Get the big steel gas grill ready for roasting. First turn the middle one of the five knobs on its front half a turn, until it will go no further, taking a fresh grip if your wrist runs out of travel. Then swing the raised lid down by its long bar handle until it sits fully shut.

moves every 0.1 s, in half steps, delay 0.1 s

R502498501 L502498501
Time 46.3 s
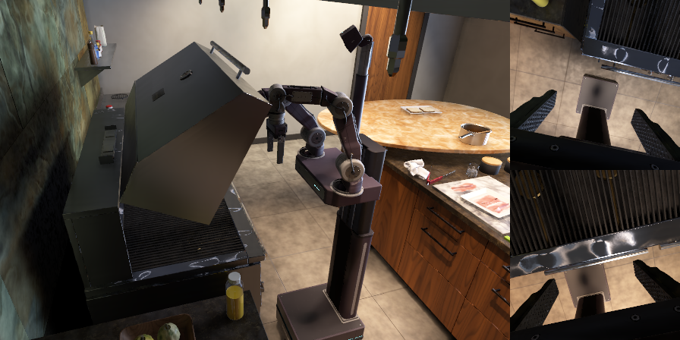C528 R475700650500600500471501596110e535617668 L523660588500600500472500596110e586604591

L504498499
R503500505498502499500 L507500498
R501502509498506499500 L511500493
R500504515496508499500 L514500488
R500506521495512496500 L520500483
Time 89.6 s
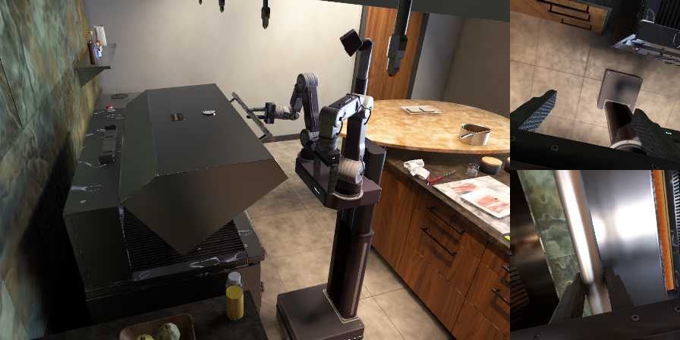C528 R492659717405491471492600498029e569610706 L567667542500600500472500596110e606605592

R504568499499500502500
R502568501500500500500
R500568500499500502500
R498568499499500502500
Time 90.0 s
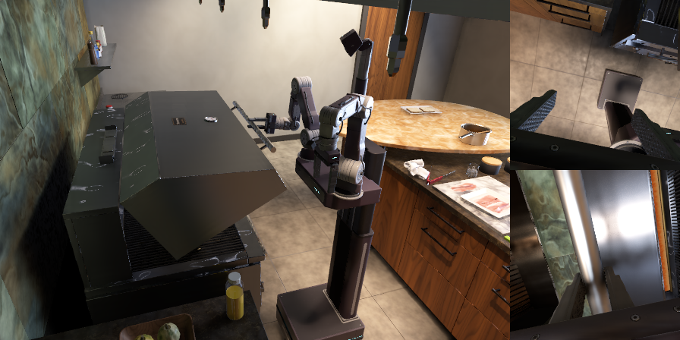C528 R493673718405488471488599497029e563620722 L567667542500600500472500596110e606605592

R496568499499500502500
R494570498500500500500
R492570498500502500500
R490568497499500502500
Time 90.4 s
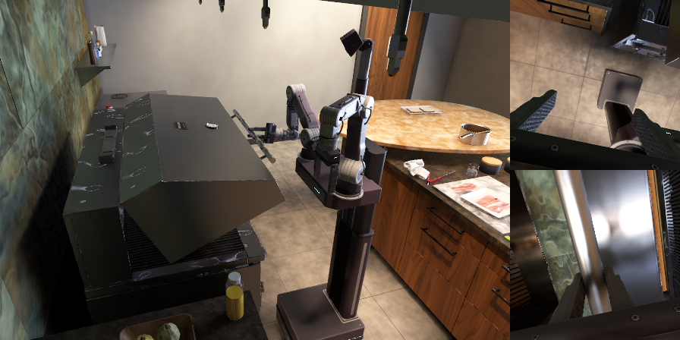C528 R493687718406484471485599496029e558634735 L567667542500600500472500596110e606605592

R490568497499500502500
R489568496499500502500
R487568496
R485568495500502500500
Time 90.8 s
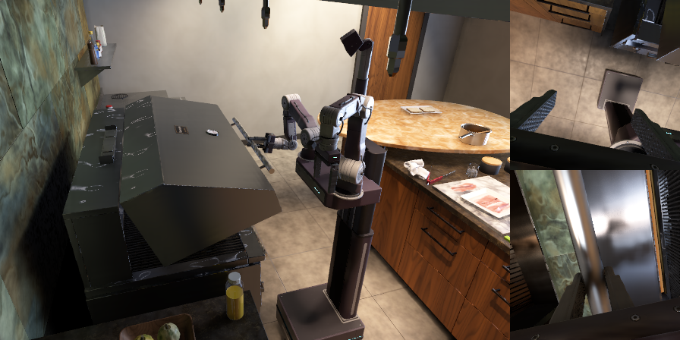C528 R492701717406481471481598495029e553651743 L567667542500600500472500596110e606605592

R485566495499502502500
R483564495499500502500
R483558495500500500500
R483550495
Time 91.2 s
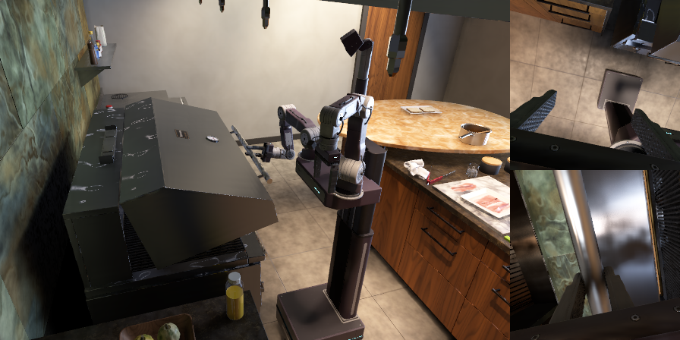C528 R489715717407477472478597494029e548667746 L568667542500600500472500596110e606605592

R483542495501502498500
R485534495500500500500
R487528496
R489520496501500498500
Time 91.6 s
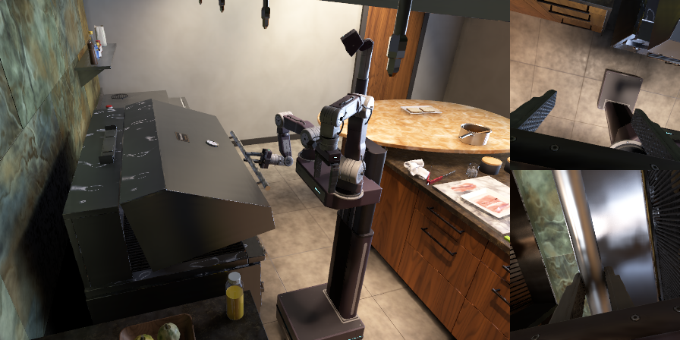C528 R487724716407475472476597493029e545678745 L568667542499600499472500596110e606605592

R490512497
hold
R494502498
hold
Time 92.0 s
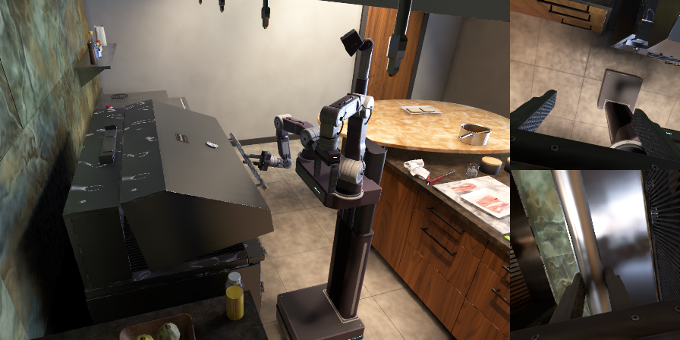C528 R487726716407476472476597493029e544680745 L568667542500600499471500596110e606605592

hold
R494504498
R494508498
R494512498501500498500
R494514498
R494514498
